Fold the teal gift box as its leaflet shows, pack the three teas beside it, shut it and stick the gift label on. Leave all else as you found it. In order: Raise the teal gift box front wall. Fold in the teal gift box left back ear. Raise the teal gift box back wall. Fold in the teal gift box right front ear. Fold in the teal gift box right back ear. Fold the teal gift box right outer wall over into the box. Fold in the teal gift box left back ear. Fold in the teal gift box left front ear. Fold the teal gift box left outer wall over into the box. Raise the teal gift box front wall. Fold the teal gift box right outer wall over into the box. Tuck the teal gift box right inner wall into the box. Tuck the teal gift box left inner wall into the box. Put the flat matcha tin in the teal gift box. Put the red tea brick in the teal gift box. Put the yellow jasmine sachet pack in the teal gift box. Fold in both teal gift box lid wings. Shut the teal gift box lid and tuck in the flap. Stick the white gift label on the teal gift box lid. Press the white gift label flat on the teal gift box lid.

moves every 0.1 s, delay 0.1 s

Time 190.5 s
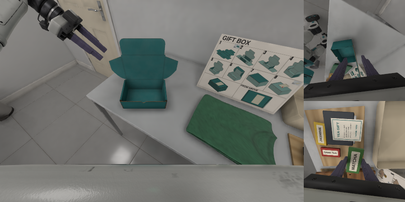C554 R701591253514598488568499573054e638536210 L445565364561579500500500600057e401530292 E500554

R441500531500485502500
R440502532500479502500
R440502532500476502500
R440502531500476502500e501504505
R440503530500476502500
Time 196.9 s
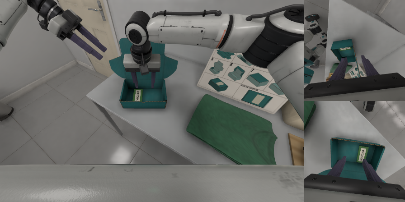C554 R496591338499598518400499500066e568521303 L445564364562579500500500600057e402530292 E500554

R566500496499503499500e558499484
R567500496499506499500e554500480
R567500496499507499500e553500475
R567501496499506499500
R565500493499506499500
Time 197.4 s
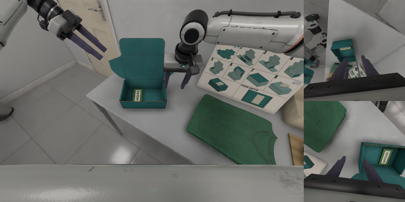C554 R532590337500598518400499508070e600521294 L445565364562579500500500600057e401531292 E500554

R562499488499507499500
R558498479500507499500
R555498470500506500500e540501453
R554498464500506500500
R553499462499506499500
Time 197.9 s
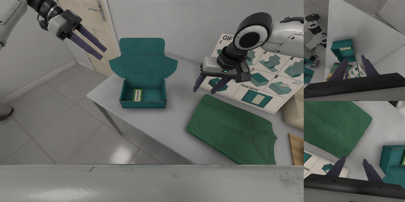C554 R566589328502598518402499519070e625523272 L445564364562578500500500600057e401530292 E500554

R553498462499506499500
R554497462499506499500
R553499460499507499500
R551501458499507499500
R549501457499506499500
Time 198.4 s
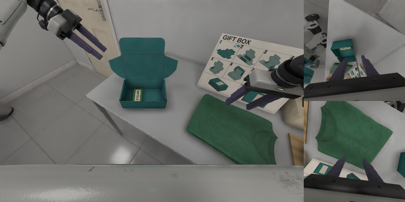C554 R595588306505598517405499531070e640530238 L445564364562578500500500600057e401530292 E500554

R547502456499506500500
R547502455499506500500e488518438
R548501455499506499500e483518441
R547502456499507499500e480516448
R547503455499507499500e477512454
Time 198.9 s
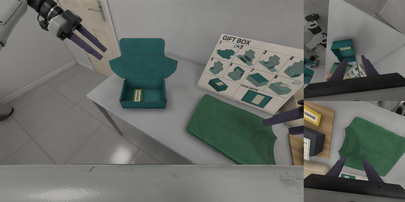C554 R621590282506598517409499541070e636540201 L445565364562578500500500600057e401531292 E500554

R547502454499506499500e475511458
R547501454499506499500e476508465
R547500455500507500500e478506472
R548500456500507500500e482504479
R548501456499506499500e486501484
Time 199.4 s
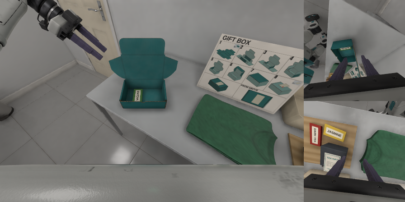C554 R647590257508598515415499552070e622546179 L445565364562579500500500600057e401531292 E500554

R548502455499506499500e489499488
R548503455499506499500e492498491
R548503455499506499500e496497495
R550502455e501495500
R547502458500502499500e505495504
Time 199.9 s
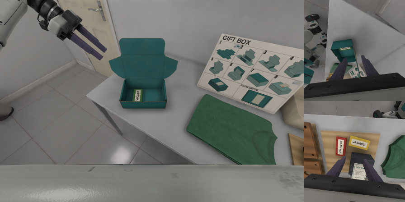C554 R673591232509599514421499561070e617546173 L445565364562579500500500600057e401531292 E500554

R529505475e504497503
R510507493
R501505501
hold
R500500501499500499500
